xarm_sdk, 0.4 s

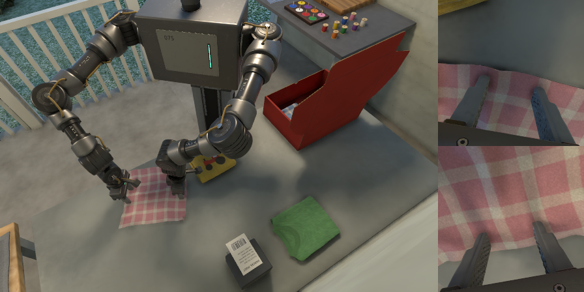R 533 -202 797, -1 3 -100, 96 28 0, 50. L 464 9 796, 1 -4 -100, 96 29 -1, 50. Base. Camera 866 322 1777, -55 -18 -82, -25 97 -5
right.set_servo_cartesian([533.1, -202.0, 797.3, -179.9, -2.0, 106.5])
right.set_gripper_position(386)
left.set_servo_cartesian([463.7, 8.9, 796.1, -179.6, 2.3, 106.8])
left.set_gripper_position(386)
base.move(0.0, 0.0, 0.0)

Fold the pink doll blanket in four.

right.set_servo_cartesian([532.6, -202.5, 794.6, -180.0, -2.1, 106.5])
left.set_servo_cartesian([463.8, 9.0, 793.6, -179.6, 2.3, 106.9])
base.move(0.2, 0.0, 0.0)
